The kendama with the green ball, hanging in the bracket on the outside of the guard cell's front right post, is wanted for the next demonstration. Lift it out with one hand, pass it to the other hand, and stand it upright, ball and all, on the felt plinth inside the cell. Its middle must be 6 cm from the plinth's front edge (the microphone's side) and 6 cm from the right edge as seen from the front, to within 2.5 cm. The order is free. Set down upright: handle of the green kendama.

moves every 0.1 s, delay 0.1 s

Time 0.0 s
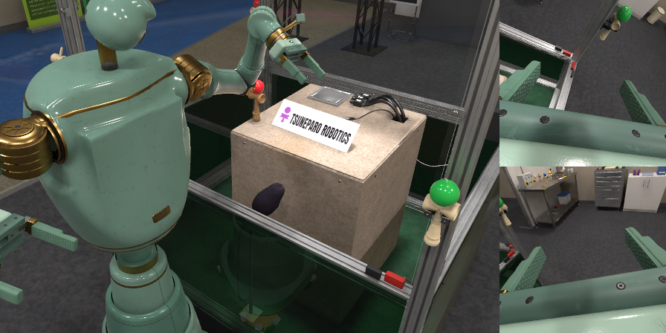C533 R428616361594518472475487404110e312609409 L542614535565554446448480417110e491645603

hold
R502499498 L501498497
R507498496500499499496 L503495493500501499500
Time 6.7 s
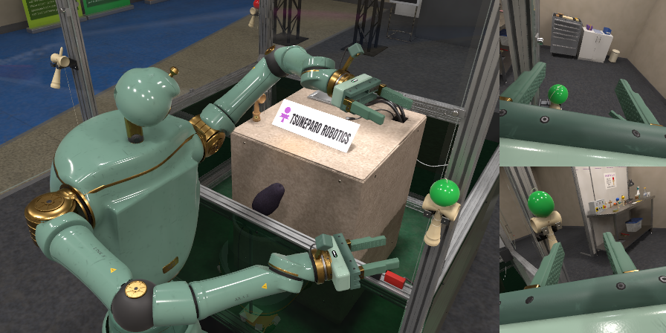C533 R570659415598487515515501401055e448664383 L576603459568509427427500432097e519615567

R499520500e503521491 L499521500e503522500
R499520500e503522492 L498520501e503522501
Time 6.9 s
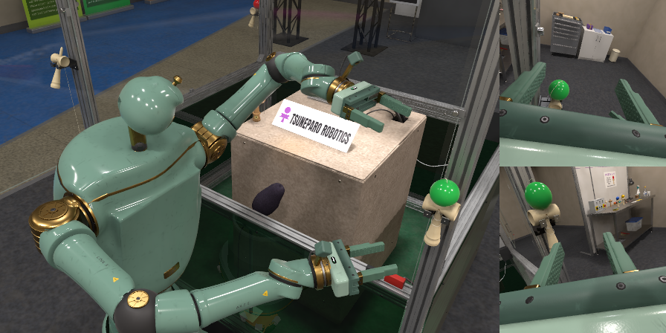C533 R570664415598487515515501401055e449668381 L576607459568509427427500432097e520620567

R499519501e503522492 L498519501e503522501
R499518501e503522492 L499519501e503521501
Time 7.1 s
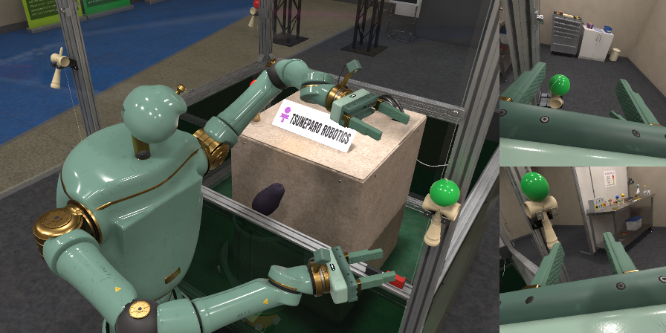C533 R570668415598487515515501401055e449673379 L575612459568509427427500432097e520625567

R499517501e503520492 L499517501e502520500
R499513501e503517491 L498513501e501519500
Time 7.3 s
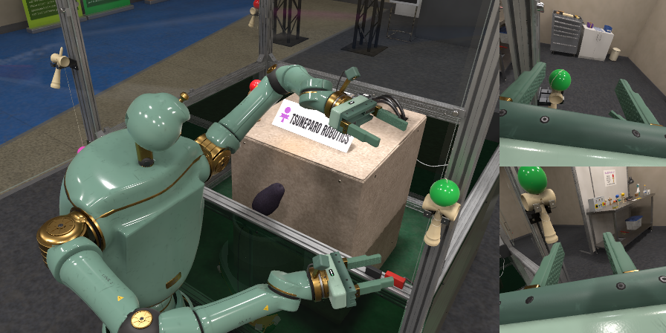C533 R570672415598487515515501401055e450678378 L575616459568509427427500432097e521629567

R498507501e502513493 L497508501e500513500
L497502501e498505501
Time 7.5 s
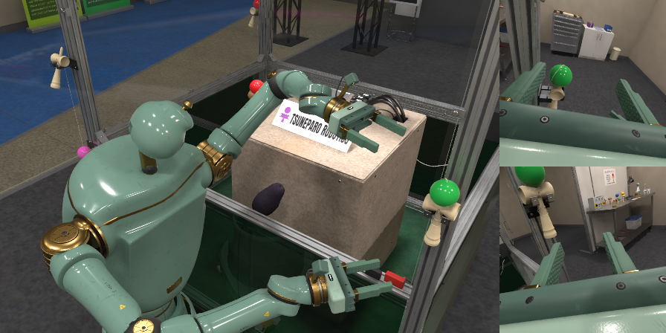C533 R570675415598487515515501401055e451681376 L575619459568509427427500432097e521633567

R498497501499500499500 Le498499501
hold
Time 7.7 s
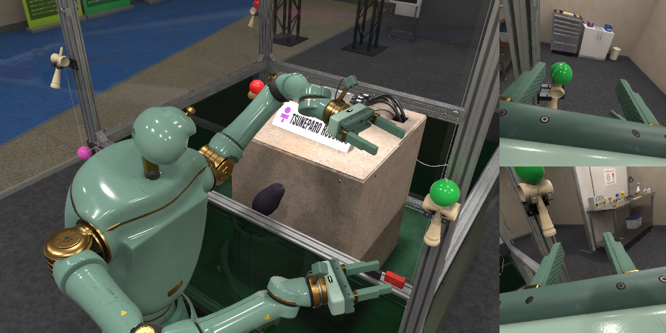C533 R570676415598487515515500401055e451683375 L575620459568509427427500432097e521635568

R500501500
L501501500500500500500
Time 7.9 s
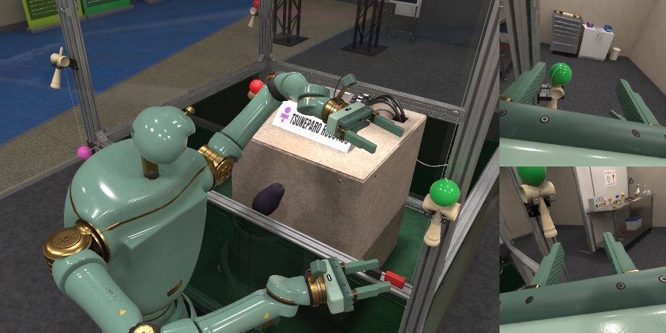C533 R569675415598486515515500401055e451683375 L574619460568509427427500432097e521634568

hold
R499499501
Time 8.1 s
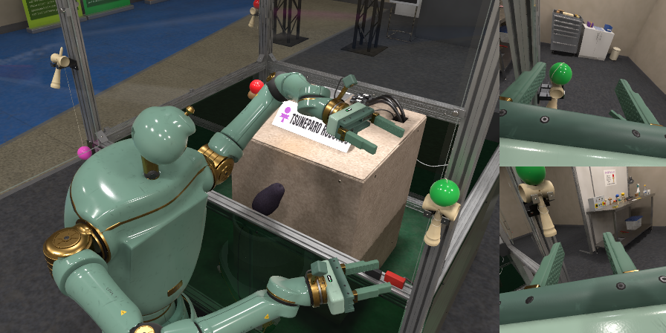C533 R570676415598486515515500401055e451683375 L575620460568509427427500432097e521634568

L499499500
Re501501498 Le500504499
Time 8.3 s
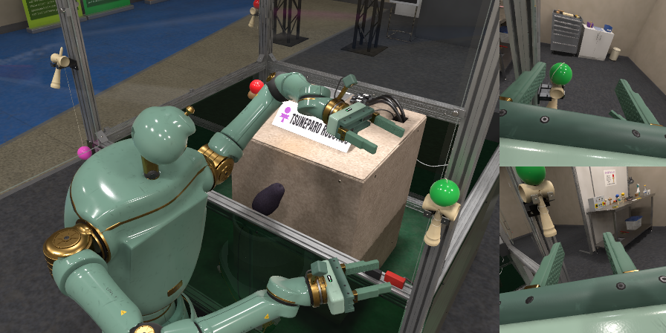C533 R570675415598486515515500401055e451683375 L575620460568509427427500432097e521634568

R499499500e502501496 Le500507498
Re502501495 Le500508498
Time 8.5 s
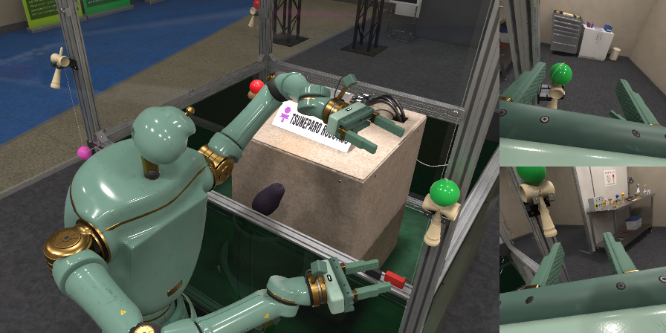C533 R570675415598486515515500401055e451683375 L574619460568509427427500432097e521635567

Re502500496 Le500508498
Re503501495 L498498501e500509498
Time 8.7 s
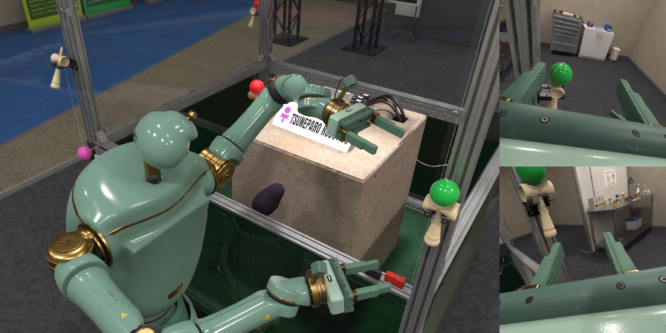C533 R570676415598486515515500401055e452683374 L575620459568509427427500432097e521636567

Re503502495 Le500511497
R500499500e503502494 Le500512496
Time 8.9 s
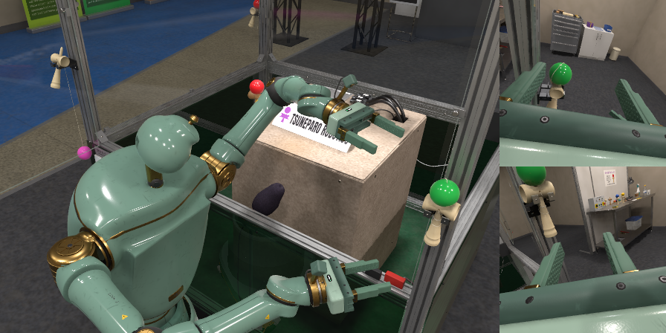C533 R569675415598486515515500401055e452683373 L574619460568509427427500432097e521638566

R500498500e504502494 L499498500e501513495
Re504502494 L499498501e501515494
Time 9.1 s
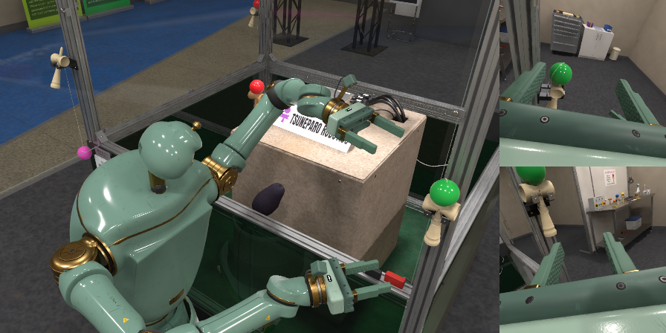C533 R570675415598486515515500401055e453684372 L575620460568509427427500432097e521641565

Re504502494 Le501516494
Re504503494 Le502516493
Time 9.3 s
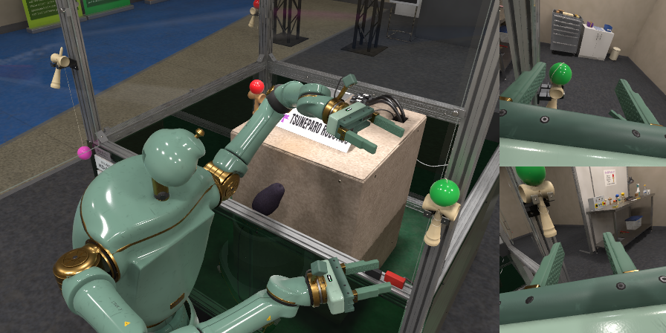C533 R570675415598486515515500401055e454684370 L574619460568509427427500432097e521644564

Re503503495 Le502515493
R499498500e503503495 Le502514492
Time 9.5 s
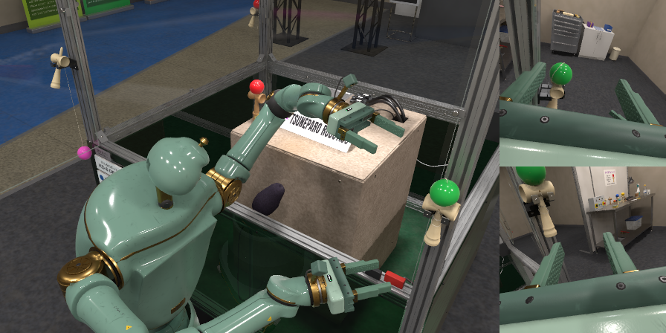C533 R570675415598486515515500401055e454685369 L575619460568509427427500432097e522647563

Re503503495 Le501514492
R500499500e503503496 Le502515491
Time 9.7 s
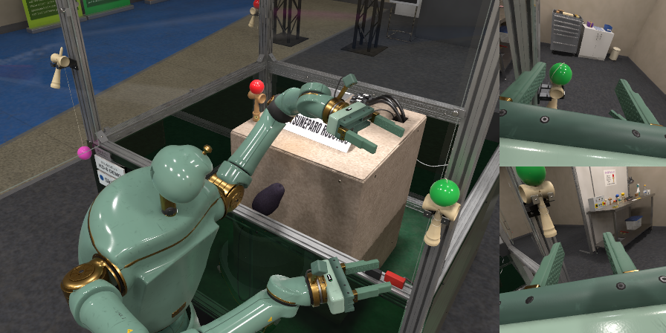C533 R570675415598486515515500401055e455686368 L574619460568509427427500432097e522650561

Re503504496 Le502515491
Re503504496 L500499500e502515491
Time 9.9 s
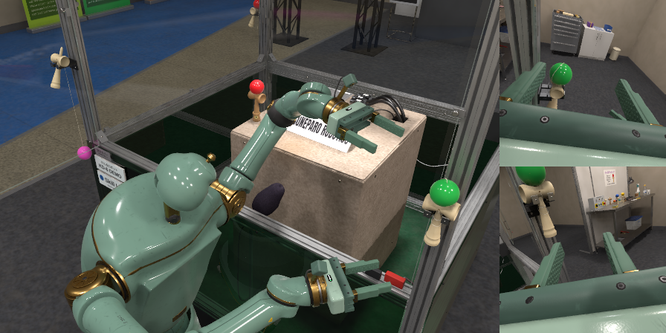C533 R570675415598486515515500401055e456686367 L574619460568509427427500432097e522654559

Re502504497 Le502514490
R499499500e502504497 Le502514490
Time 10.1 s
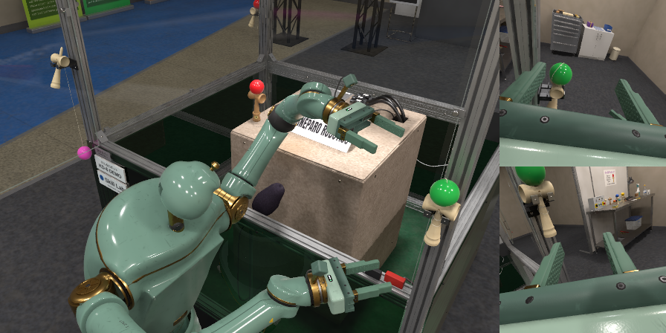C533 R570675415598486515515500401055e456687366 L575619460568509427427500432097e523657557

Re502504498 Le502514490
R500500500e502504498 L499499500e502514489
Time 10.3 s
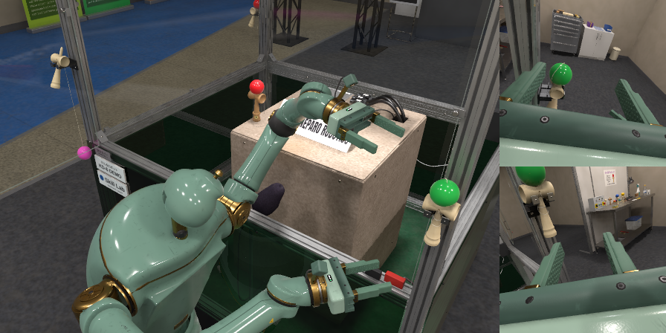C533 R570675415598486515515500401055e457688366 L575619460568509427427500432097e523660555

Re502504499 Le502514489
Re502505499 L499500500e502514488
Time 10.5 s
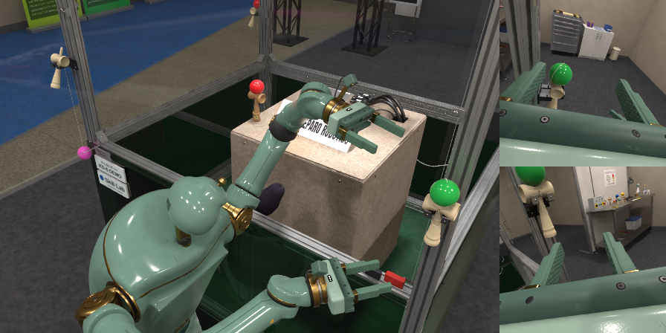C533 R570675415598486515515500401055e457689365 L575619460568509427427500432097e524662553

Re501504499 Le501512490
Re501503499 Le501508493
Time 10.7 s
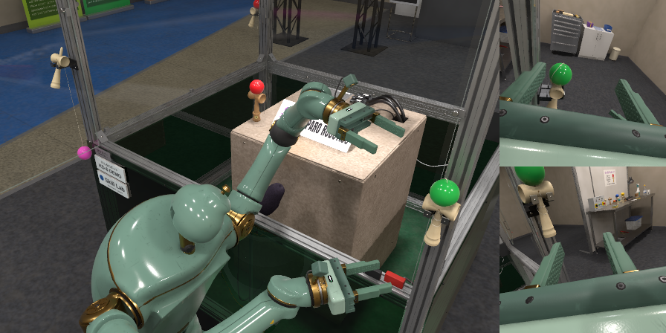C533 R570676415598486515516500401055e458690365 L574620460568509427427500432097e524665550

R499499501e501503500 L499499500e500506495
R499500500 Le501505496
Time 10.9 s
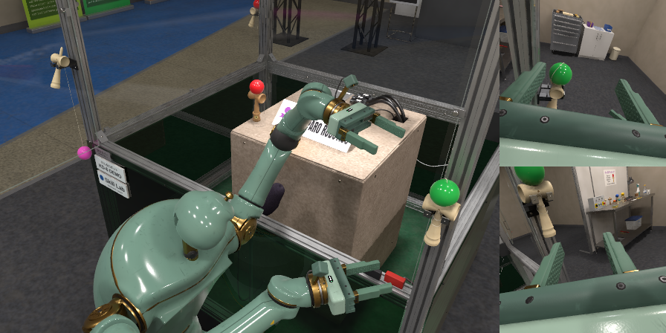C533 R570675415598486515516500401055e458691365 L575620460568509427427500432097e525667548

R500502499 L501502500
hold
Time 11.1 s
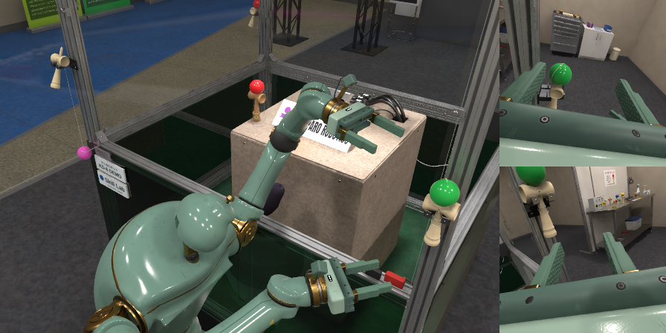C533 R570676415598486515516500401055e458691365 L574620460568509427427500432097e525668547

hold
R500500501 L500500500
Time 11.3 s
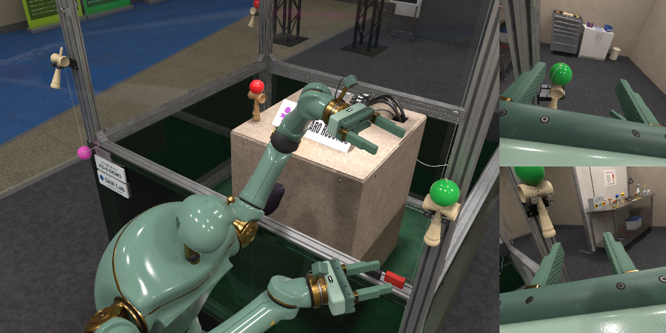C533 R570676415598486515516500401055e458691365 L575620460568509427427500432097e525668547

hold
hold
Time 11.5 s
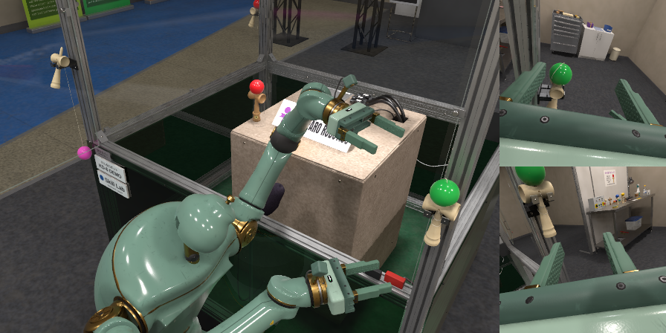C533 R570676415598486515516500401055e458691365 L575620460568509427427500432097e525668547

hold
R502500504
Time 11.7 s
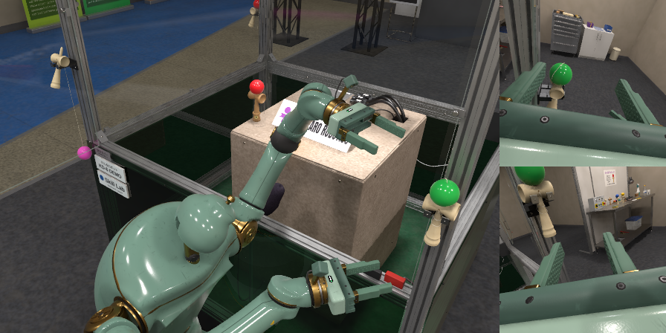C533 R570676415598486515516500401055e458691365 L575620460568509427427500432097e525668547

R507500508500499499504
R514500516501497499500
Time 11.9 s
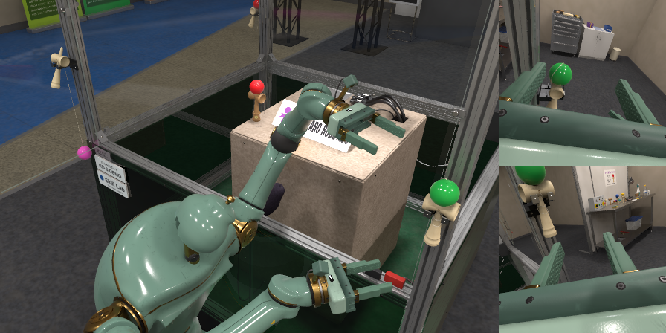C533 R571676416598486516516500401055e458691365 L575620459568509427427500432097e525668547

R520500522501496498500
R526501529500496498500
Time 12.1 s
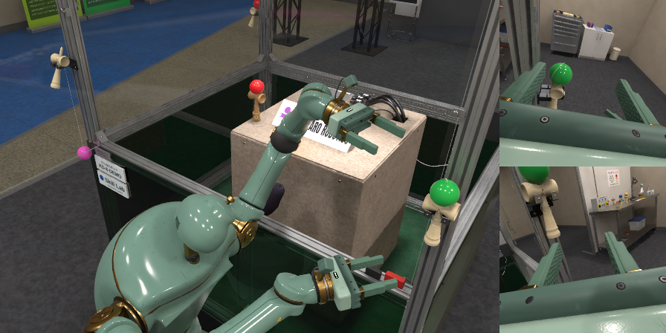C533 R574676420597485518518500402059e462692367 L575620459568509427427500432097e525668547

R530501534500495497500
R531501537501494497500 L499499501
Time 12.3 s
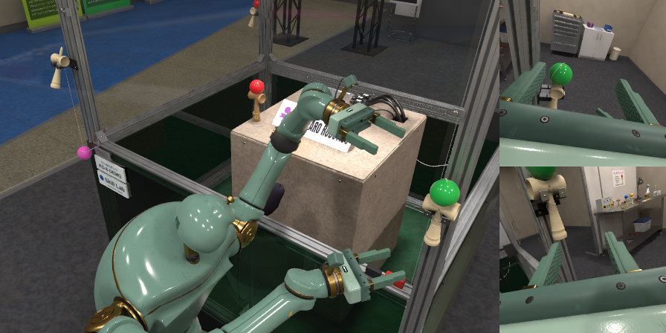C533 R580676426596484521521500402059e467694372 L575620459568509427427500432097e525668547

R531501535501495497504
R530500531501496497500
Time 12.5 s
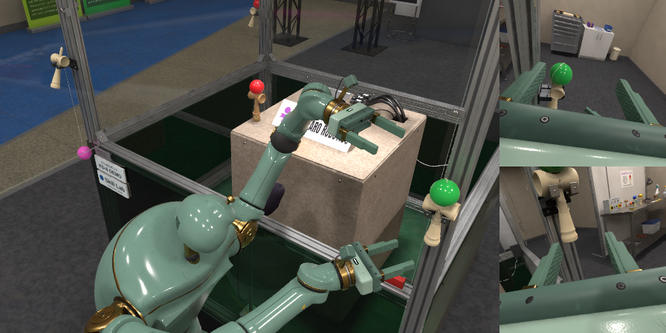C533 R587676434595482525526500403059e474697378 L575620460568509427427500432097e525668547

R528498526500497498500
R524497518500498499497
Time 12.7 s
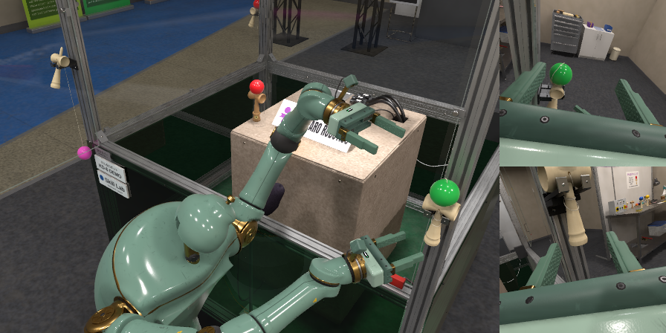C533 R594676440594480528528500404063e480700386 L575620460568509427427500432097e525668547

R521496512500499499500
R519496508
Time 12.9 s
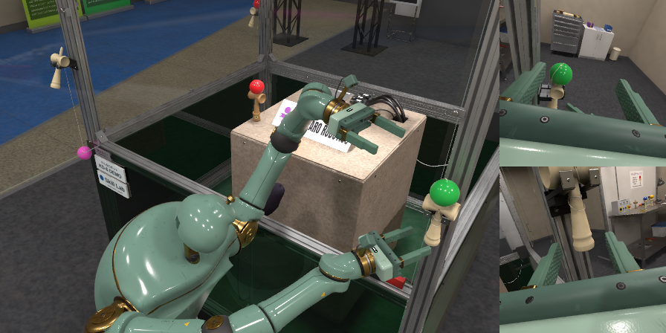C533 R599676444594479529530500404060e484701394 L575620460568509427427500432097e525668547

R518495506
R514495504
